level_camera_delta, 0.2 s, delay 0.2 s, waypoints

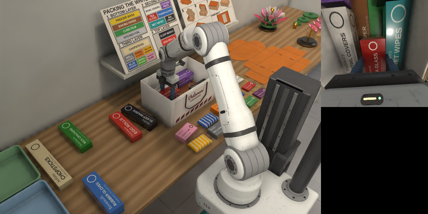R 34 862 1102, 0 100 -1, 68 -1 -73, 58. Base. Camera 986, 0 65 76, 100 0 0

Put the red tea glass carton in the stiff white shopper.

R494525507500500500492 B500500500
